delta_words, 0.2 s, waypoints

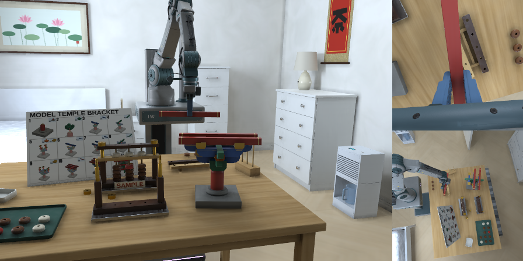R -24 203 1369, 0 100 1, 4 -1 100, 17. Base. Camera 1217, 0 20 98, 100 -1 0

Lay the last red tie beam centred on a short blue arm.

R right 53 up 26 near 132 tipnear 1 cw 3 close 7 B500500501
